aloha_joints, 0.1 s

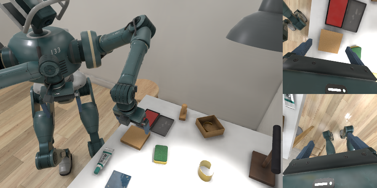R joints 101 5 -82 98 -78 97 -85, 346 64 130, 0 0 -100, 0 -100 0, 110. L joints -48 141 36 94 -61 82 -12, 452 319 81, -19 20 -96, 71 71 0, 110. Torso joints 222. Camera 992 193 679, -75 22 -62, 28 96 0
[-0.846, 2.462, 0.627, 1.633, -1.068, 1.436, -0.201, 1.00, 1.760, 0.080, -1.433, 1.719, -1.361, 1.691, -1.477, 1.00, 0.222]

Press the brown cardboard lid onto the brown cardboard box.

[-0.871, 2.462, 0.616, 1.637, -1.082, 1.404, -0.196, 1.00, 1.760, 0.080, -1.433, 1.718, -1.361, 1.691, -1.477, 1.00, 0.222]
